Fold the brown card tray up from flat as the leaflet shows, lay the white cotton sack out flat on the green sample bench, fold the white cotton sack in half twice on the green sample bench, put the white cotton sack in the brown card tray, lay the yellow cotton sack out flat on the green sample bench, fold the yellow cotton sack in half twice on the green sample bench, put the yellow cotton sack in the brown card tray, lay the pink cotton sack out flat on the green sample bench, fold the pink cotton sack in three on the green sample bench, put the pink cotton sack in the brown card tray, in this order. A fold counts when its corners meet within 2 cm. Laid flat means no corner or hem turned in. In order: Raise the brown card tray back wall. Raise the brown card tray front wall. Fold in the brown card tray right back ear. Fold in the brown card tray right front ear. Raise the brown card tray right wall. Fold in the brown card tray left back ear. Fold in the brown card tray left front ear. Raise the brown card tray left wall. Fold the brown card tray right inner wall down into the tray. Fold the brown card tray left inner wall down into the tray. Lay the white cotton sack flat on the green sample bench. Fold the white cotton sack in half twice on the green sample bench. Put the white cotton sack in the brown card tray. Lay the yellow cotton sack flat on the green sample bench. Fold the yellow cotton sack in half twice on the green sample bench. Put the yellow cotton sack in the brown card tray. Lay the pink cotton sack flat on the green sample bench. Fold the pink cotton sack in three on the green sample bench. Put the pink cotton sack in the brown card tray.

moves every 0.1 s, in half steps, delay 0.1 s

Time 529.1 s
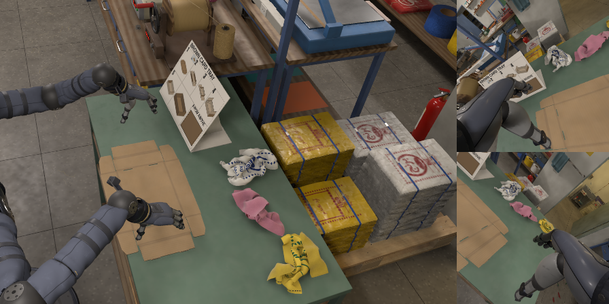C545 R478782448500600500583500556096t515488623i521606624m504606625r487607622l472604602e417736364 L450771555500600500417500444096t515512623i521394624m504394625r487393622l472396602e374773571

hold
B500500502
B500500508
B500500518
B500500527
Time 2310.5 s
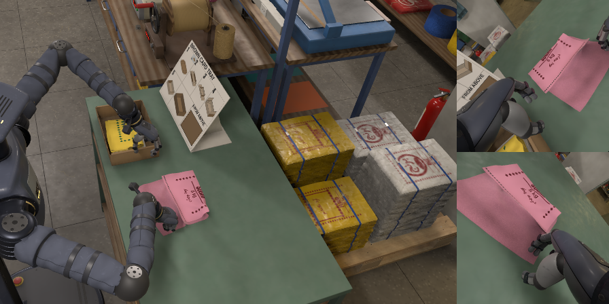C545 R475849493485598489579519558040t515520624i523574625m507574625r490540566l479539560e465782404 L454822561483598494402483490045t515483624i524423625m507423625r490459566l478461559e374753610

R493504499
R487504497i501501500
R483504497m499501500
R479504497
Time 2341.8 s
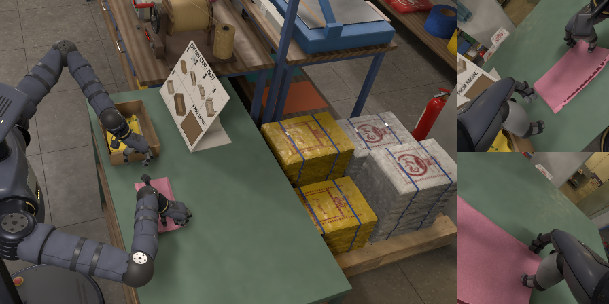C545 R487850503497600499593503536050t515514625i524579626m507579625r490540566l479539559e467784415 L447826550487599495402487487045t515483624i524423625m506424625r490459566l479460559e378751608

R503510501t500505500m500495500
R506510504i500494500m500495500
R506510504t500505500i500495500m500495500
R505510502498500501500t500505500
R504510500
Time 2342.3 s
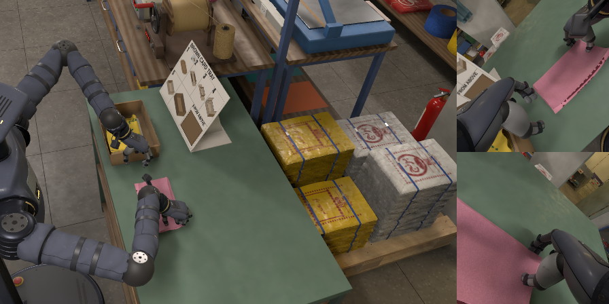C545 R488851504497600499593503536042t515516625i524573626m506573625r490540566l479539559e467784416 L447826550487599495402487486045t515483624i524423625m506424625r490459566l479460559e378751608

Rt501508499i499496499m500497499
Rt502524494i499488497m499489496r500500498l500501498
Rt503533489i498483495m499484494r500500497l501500497
Rt502522493i499489497m500490497r500500497l501501497
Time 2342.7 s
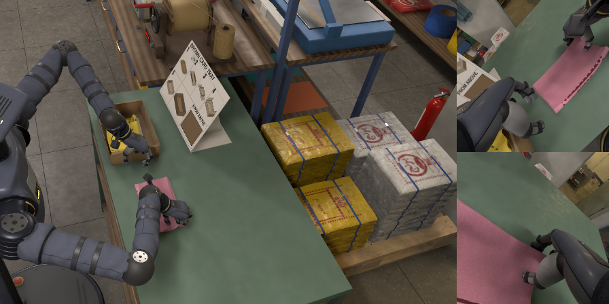C545 R488851504497600499593504536027t515525624i523567624m506567624r490540566l478539559e467784416 L447826550487599495402487486045t515483624i524423625m506424625r490459566l479460559e378751608

Rt500503500i500497500m500497501r500500497l501501497
Rt500495503i500500502m500500502r500500497 L500500500
Rt500494503r500500497l500500498
Ri500501501m500501501
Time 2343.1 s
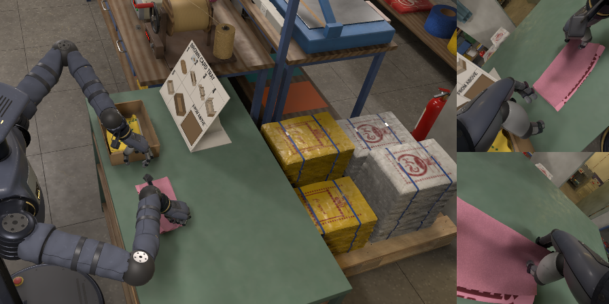C545 R488851504497600499593503536004t516540620i523558623m506559623r490540561l479540555e467784416 L447826550487599495402487486045t515483624i524423625m506424625r490459566l479460559e378751608

Rt499493502i501505501m500504501r500500501l500500501
Rt499489503i501509502m500508502r500501504l500500502
Rt499487503i501511502m500509502r500500504l500499505
Rt499488502i501510501m500507501
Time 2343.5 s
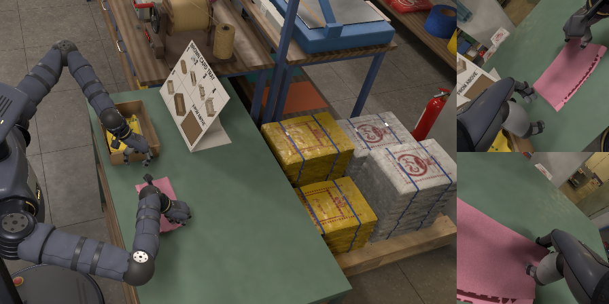C545 R489851504497600499593503536012t516535622i523561624m506563624r491540562l479540555e467784416 L447826550487599495402487486045t515483624i524423625m506424625r490459566l479460559e378751608

Rt500489502i501508501m501505501r500500502
Rt500491501r500500502
Rt500493501i500504500m501503500
Ri500503500m500502500
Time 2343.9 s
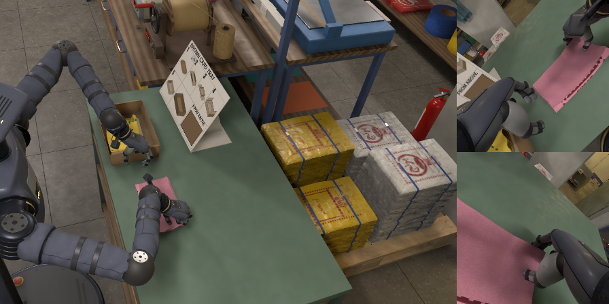C545 R489851504497600499593503536031t515524624i524570625m507570625r491540565l479539559e468784416 L447826550487599495402487487045t515483624i524423625m506424625r490459566l479460559e378751608

R502506499
R504504500t501504500i500499500m499498500
R508500503t501518496i499492499m499492498r499501498l500501498
R511496503t503531491i498486497m499486496r500500497l501500497
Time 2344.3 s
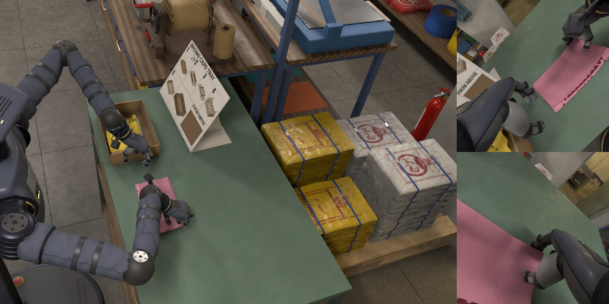C545 R489851504497600499593504536035t515522624i524571625m506571625r491540566l479539559e468784416 L447826550487599495402487487045t515483624i524423625m506424625r490459566l479460559e378751608

R513492504t503530489i498485496m500486495r500500497l501501497
R513484504t501513496i500492498m500492498r500500497l501501498
R509472504t500502500i500496499m500496499r500500497l500500498
R503460501t499498502i500498500m500498500r500500497l500500498
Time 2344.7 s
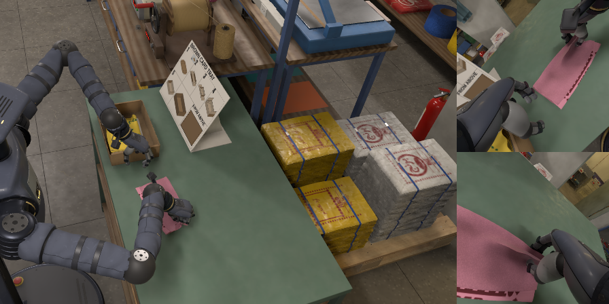C545 R492849505496600498593504536006t517542620i523563624m506563623r490540562l479540556e468783417 L447826550487599495402487487045t515483624i524423625m506424625r490459566l479460559e378751608

R495452496501498502500t499497502m500498500r500500497l500500498
R482450482499494503500t499497501i500499500l500501498e500468478
R459452460498486505500t499497501i501500501r500501498e494466449
R440454443498480510500m500500501r499502499e488468432
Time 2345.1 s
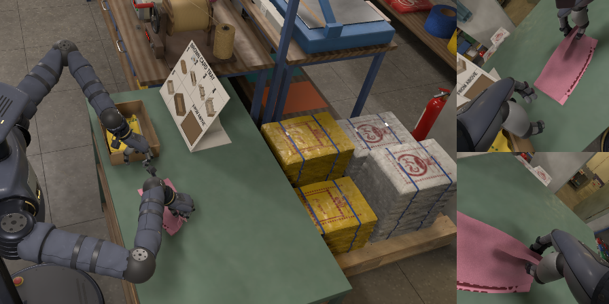C545 R490839504496600498592505538010t516537623i523562624m506562624r490540559l479540553e468778414 L447826550487599495402487487045t515483624i524423625m506424625r490459566l479460559e378751608

R431456434499478512500t500498501r499501501l500500501
R432458438498480510500r500500503l500499502
R446468451497484508500l500499503
R464480469497488508500t500499500r500500503
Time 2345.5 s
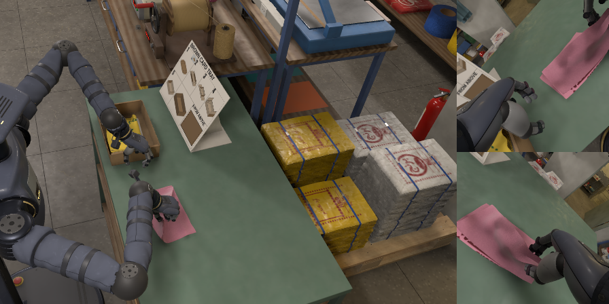C545 R476829491490599497585510551013t515534624i524563625m506562625r490541559l478540554e464772399 L447826550487599495402487487045t515483624i524423625m506424625r490459566l479460559e378751608

R484490486l501500502
Rr500499502l501500502
Rr500499502
hold
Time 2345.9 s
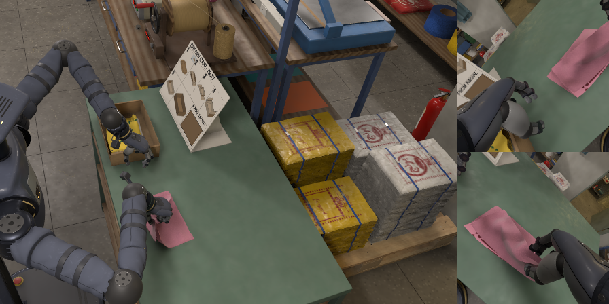C545 R471827486487599495582514555014t515533624i524563625m506562625r490541563l479540557e462771394 L447826550487599495402487486045t515483624i524423625m506424625r490459566l479460559e378751608

hold
Rr500500501l500500501
R503504501502500499500 L501500497
R511512499503500496500 L500496491
R520520499501502493500 L500494482501502502500
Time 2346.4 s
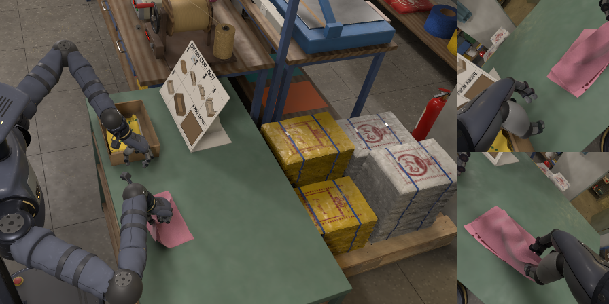C545 R472827487487599496582513556014t515533624i524563625m506562625r490540565l479540558e462771394 L447826549487599495402487486045t515483624i524423625m506424625r490459566l479460559e379751607

R530528501502506490500 L500492473503504501500
R534532501503506489500 L501490470503504501500
R534532501505504488500 L502490472503504501500
R530530502505504488500e499510498 L502494474503504501500
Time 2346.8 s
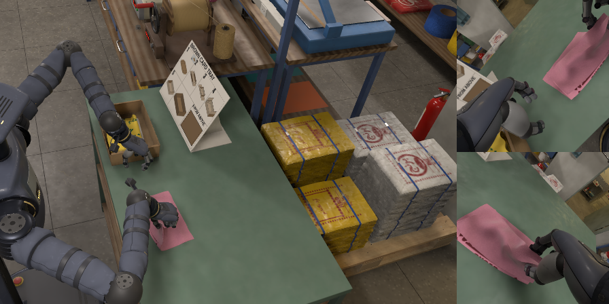C545 R479833487494600497585506553014t515533624i524563625m506562625r490540565l479540558e462774394 L447825544486599497402486489045t515483624i524423625m506424625r490459566l479460559e382750605

R526528502505504488500e499514503 L505496475501506502500
R523524502504504491500e498518501 L507498478
R522524500504504491500e497520499 L506500481500504500500
R523522502506502490500e497514499 L509500482499504498500
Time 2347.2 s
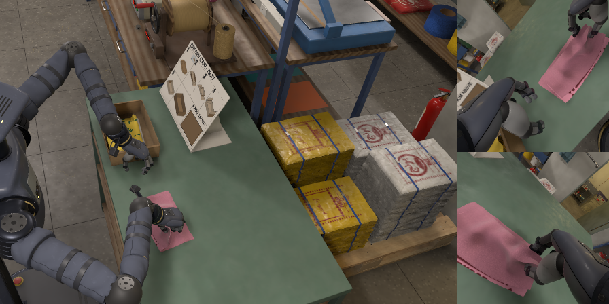C545 R485839487502600501586498550014t515533624i524562625m506562625r490540565l479540558e462778394 L448824539485599499401485492045t515483624i524423625m506424625r490459566l479460559e387748602

R523524502505502493500 L507500483499504498500
R521520503505502493500 L506500486
R518518504504502494500 L503500492500502500500
R518514504504502494500 L501500497
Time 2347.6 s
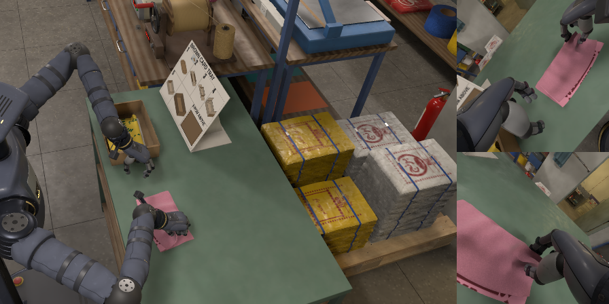C545 R490844488507600505587491549014t515533624i524562625m506562625r490540565l479540558e461781394 L450824535486599499401486494045t515483624i524423625m506424625r490459566l479460559e390748601

R516512505504500494500
R514508506504500494500
R512506505
R506504504501500497500
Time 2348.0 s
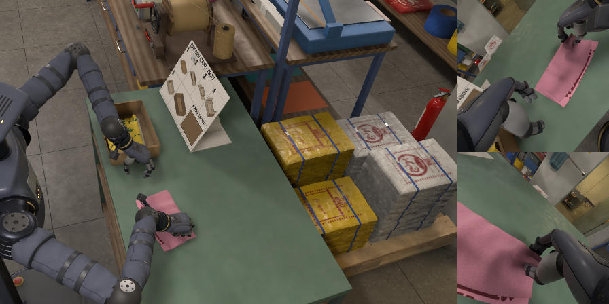C545 R493846489511599507587487548014t515533624i524562625m506562625r490540565l479540558e461783394 L450824535486599499401486495045t515483624i524423625m506424625r490459566l479460559e391748600

R503502501
hold
hold
Rt500498500i500502500m500502500
Rt500488501i500511501m500511501r500500501l500499501
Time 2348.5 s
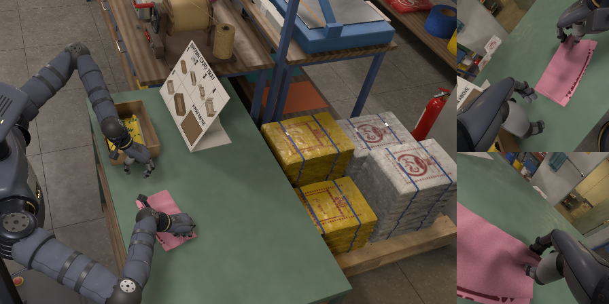C545 R494847489513599507586486548014t515533624i524563625m506562625r490540565l479540558e461784395 L450824535486599499401486495045t515483624i524423625m506424625r490459566l479460559e391748600

Rt500477501i500522501m500522501
Rt500475500i500523500m500524500r500500501
hold
Ri500507499
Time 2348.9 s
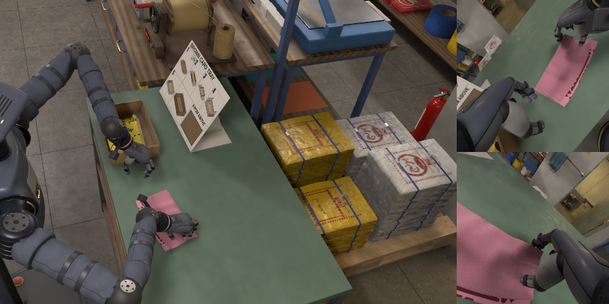C545 R494847489513599507586486548061t515510625i524585626m506586626r490540566l478539559e461784395 L450824535486599499401486495045t515483624i524423625m506424625r490459566l479460559e391748600

Rt500497500
hold
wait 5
R501500502
R505500504
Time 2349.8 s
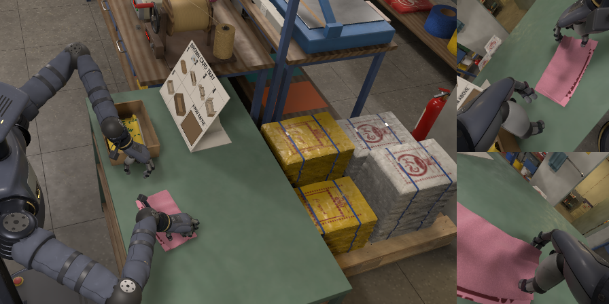C545 R494847489513599507586486548070t515504624i524589625m506590625r490540566l478539559e461784395 L450824535486599499401486495045t515483624i524423625m506424625r490459566l479460559e391748600

R507498505
R507494505
R507492505
R508490503
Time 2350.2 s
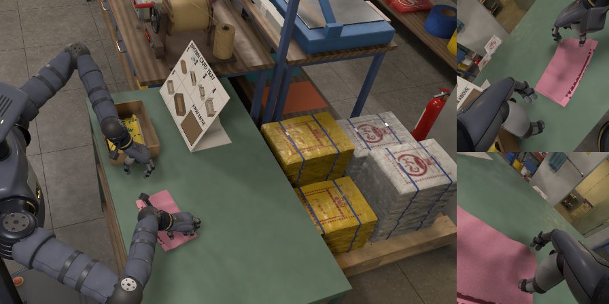C545 R496846490513599507586486548070t515504624i524589625m506590625r490540566l478539559e462784396 L450824535486599499401486495045t515483624i524423625m506424625r490459566l479460559e391748600

R508488503
R507480501
R507468501
R504464500
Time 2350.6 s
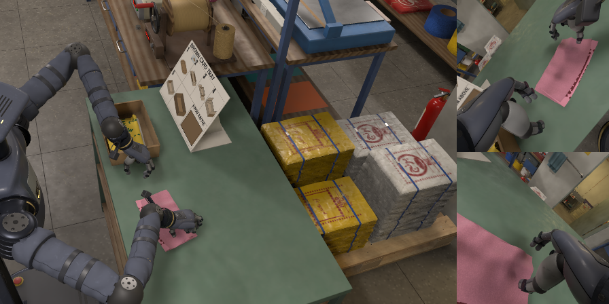C545 R498843491513599507586486548070t515504624i524589625m506590625r490540566l478539559e462783396 L450824535486599499401486495045t515483624i524423625m506424625r490459566l479460559e391748600

R502470499e502478495
R501480497
hold
R500498500
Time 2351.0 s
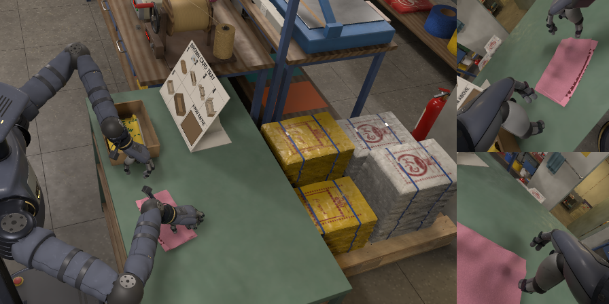C545 R498837491513599507586486548070t515504624i524589625m506590625r490540566l478539559e463779395 L450824535486599499401486495045t515483624i524423625m506424625r490459566l479460559e391748600

hold
hold
R497494486497494504500t500508500i500492500m500492500
R494486467494486510500t500512500i500488500m500488500
R492478445489478514500t500502500i500498500m500496500
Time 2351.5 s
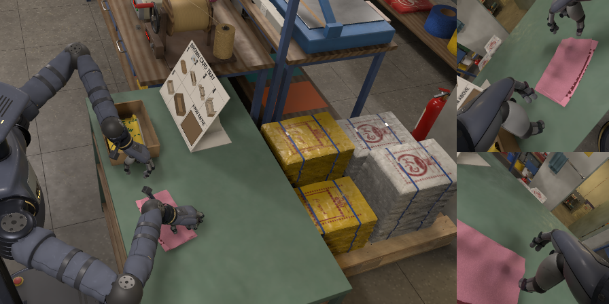C545 R498837490511599506586487550067t515506624i524588625m506588626r490540566l478539559e462778394 L450824535486599499401486495045t515483624i524423625m506424625r490459566l479460559e391748600

R491474433487474518500t500512499i499495500m500495499r500500499l500500499
R489472429487472518500t500501500i500496500m500496500r500500501l501500500
R488474432489470517500t500503500i500495500m500496500r500500501
R486482442492470520500t501511498i500494499m500493499r500500499
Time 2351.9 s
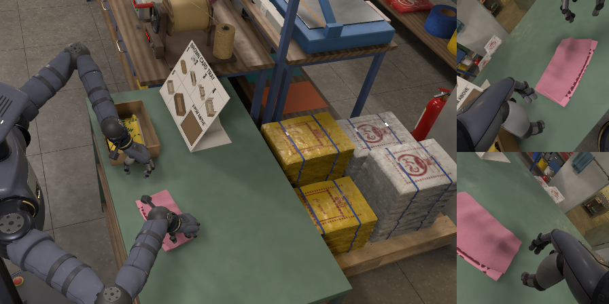C545 R495831474498600497574504567046t515517624i524578625m506578625r490540566l479539559e457771383 L450824535486599499401486495045t515483624i524423625m506424625r490459566l479460559e391748600

R485490454497470520500t502527494i499487498m500487497r500500497l500500498
R488494468501474515500t500498500i500501500m500501500r499500500l500500501
R490498480501482511500t499489502r500500501l500500501
R493500490501490506500
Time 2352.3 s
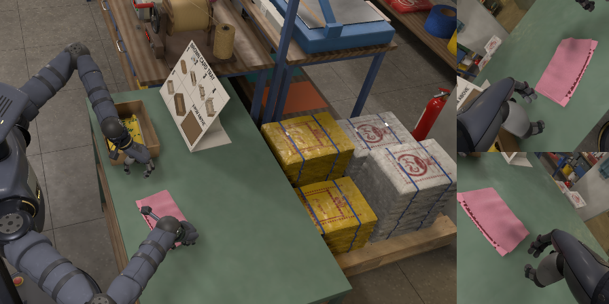C545 R492829465487599494558513581030t516528623i523572625m506572624r490540565l479539559e451770376 L450824535486599499401486495045t515483624i524423625m506424625r490459566l479460559e391748600

hold
hold
hold
R506510520497500499500e515492521 L517512494501498502500
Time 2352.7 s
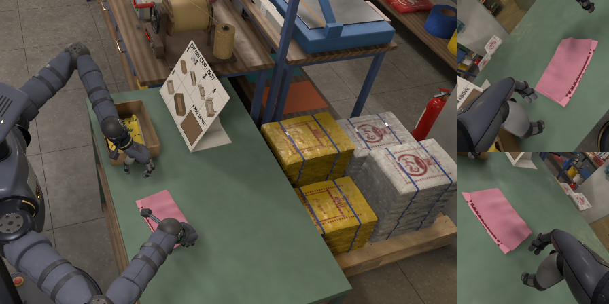C545 R491829464485599494555513582045t515517624i524577625m506577625r490540566l479539560e451770375 L450824535486599499401486495045t515483624i524423625m506424625r490459566l479460559e391748600

R510522542495502498500 L538528487501494502500
R518534567492504497500 L561548483499492503500e558518464
R522542583491504496500 L577558479499490503500
R520544584492504493500 L576558477499490503500
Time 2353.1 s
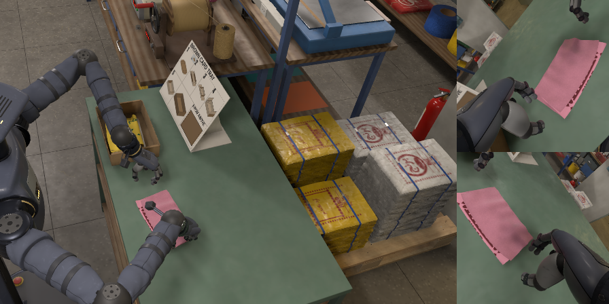C545 R494834475486599490557516581045t515517624i524577625m506577625r490540566l479539560e457769384 L460831532484599498402484490045t515483624i524423625m506424625r490459566l479460559e398750596

R517542572493504495500 L565552478499490503500
R509536545 L540538486
R505532518498502496500 L517522494
R500530504 L504514498
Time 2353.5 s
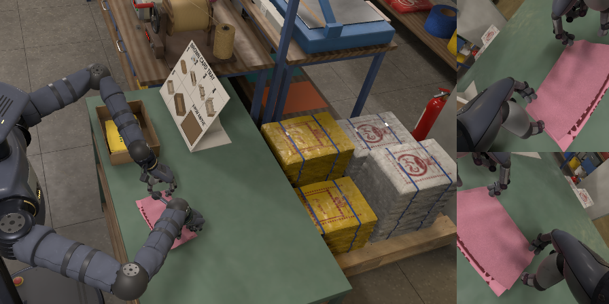C545 R497843487488598486559519579045t515517624i524577625m506577625r490540566l479539560e465773400 L471842529482598497403482485045t515483624i524423625m506424625r490459566l479460559e410758586

R498530501 L500512500
R500524500 L498516501
R500518500 L500518500
R500508500 L500520500
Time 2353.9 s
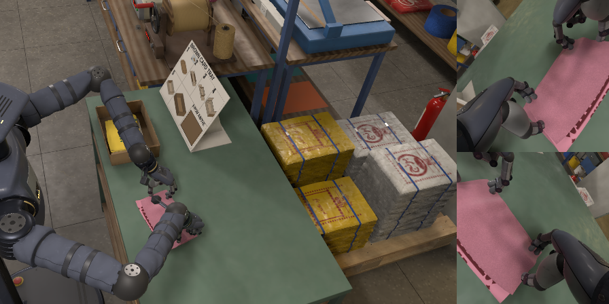C545 R497849488489598486560518578045t515517624i524577625m506577625r490540566l479539560e465776401 L471845528483598497403482485045t515483624i524423625m506424625r490459566l479460559e411760586

R499504498 L500522500e504506495
L498518501
L501510502
L499506503
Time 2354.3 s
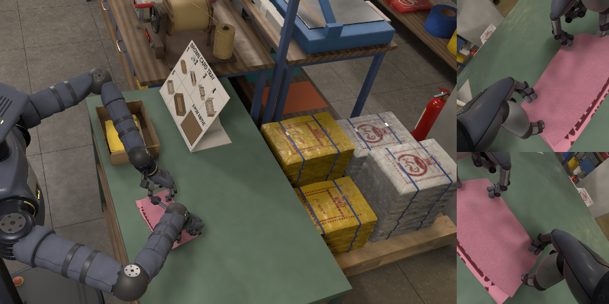C545 R497849488490598486560517578044t515517624i524576625m506576625r490540566l479539560e465776401 L471849528483598497403483485045t515483624i524423625m506424625r490459566l479460559e412762585

Ri500501501 L496502506
Rm500501501 L496500509m500500501
L496502513i500501500
L496502513
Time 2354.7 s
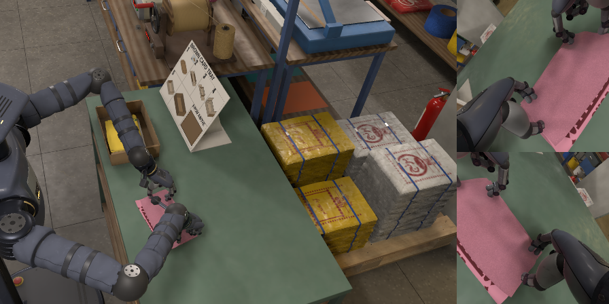C545 R497849488490599486560517578045t515517624i524576626m506577625r490540566l479539560e465776401 L471849530483599497403483485044t515483624i524423625m507424625r490459566l479460559e411762586

L495502512m500499500
Rm501501500 L495502512
L497500511
L498496505
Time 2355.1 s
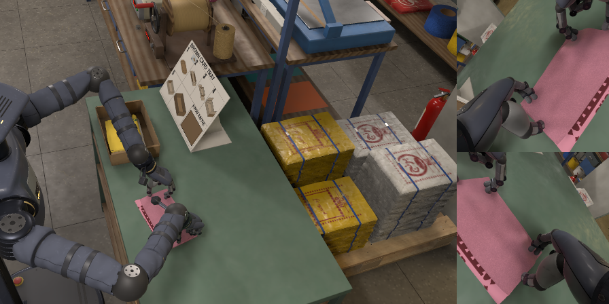C545 R497849488490599486560517578045t515517624i524576626m507577625r490540566l479539560e465776401 L470849532483599497403483485044t515483624i524424625m507424625r490459566l479460559e409762588

Ri500502500 L501490502m499499500
L500480500
R499502498 L500470500
R499494498i501502500 L496466500
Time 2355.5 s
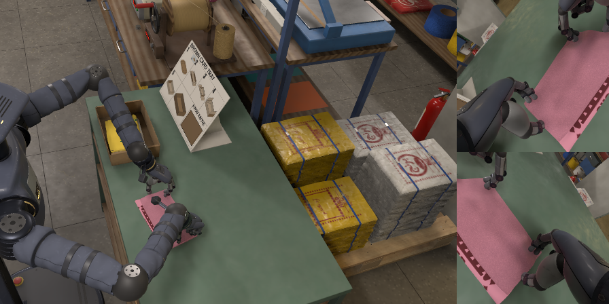C545 R497849488490599486560517578045t515517624i524576626m507577625r490540566l479539560e465776401 L469846533483598497403483485044t515483624i524424625m506423625r490459566l479460559e408761589

R500484500m499501501 L488468504m501501500
R500472500m499501500e502480499 L480470506e485474510
R497464495i500499500m499500500 L474470506
R486458476501502502500i499499500 L464468505
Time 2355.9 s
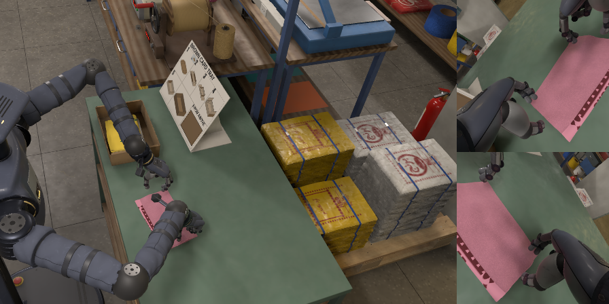C545 R497845488490598486560518578046t515517624i524578626m506578626r490540566l479539560e465774401 L466839534483599497403483485044t515483624i524424625m507424625r490459566l479460559e405757591

R475454455504504503500m500499500 L455464505501500497500
R466450437505508502500 L447458502
R458448427508510503500 L442458500501500497500
R463456436506508504500 L452466502501500497500
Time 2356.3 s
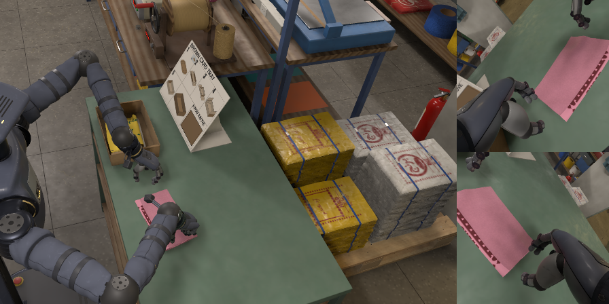C545 R491835477488599489563516576045t515517624i524577626m506577626r490540566l479539560e460770390 L456831535485599498402485485044t515483624i524424625m507424625r490459566l479460559e399752596

R472470454504504503500 L465474502
R486486478501502502500 L483488502500500500500
hold
hold
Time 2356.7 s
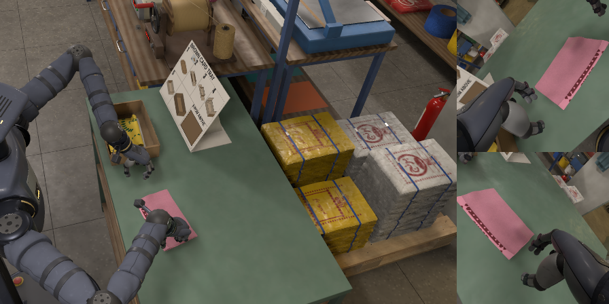C545 R486829469487599493565514575045t515517624i524577626m506577626r490540566l479539560e453769378 L450826535487599498402487485044t515483624i524424625m507424625r490459566l479460559e393749599

hold
R498508510503502496500t500504500i500495500m500495500 L505512493501494497500t500496500i500504500m500504500e515500490
R497520521505506493500t500506499i500497499m500497499 L512524485503488492500t500490498i500505499m499505499r500500499
R496534536507512487500t501520496i499490498m500490497r500500498l500501498 L522540473503482485500t500497500i500503500m500503500r500501500
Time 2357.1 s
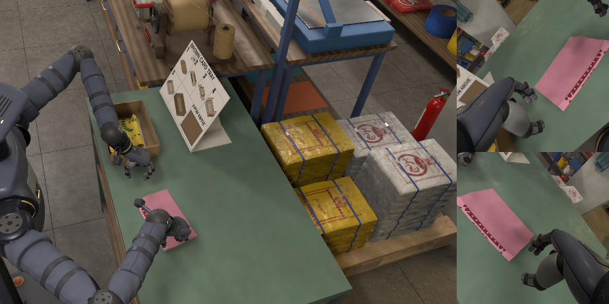C545 R486830471488599494566512574041t515519624i523575626m506574626r490540566l479539560e453769378 L451828534488599498402488482040t515481624i524426625m507426625r490459566l479460559e394749598

R496542545510514484500t500505499i500497499m500497499r499500500l500501500 L528550468504478482500t501489498i499506499m500505499r500500499
R495544547511514483500t501515497i499491499m500491498r500500498l500500498 L529554465503478480500t502477494i499512498m500511497r500500497l500500498
R492542542512512485500t499491502i501503501m500504502r500500501l500500501e515528530 L527550468503480483500t500503501i500498501m500499501r500500501l500500501
R494538528509508491500 L516544478501486488500i501494501
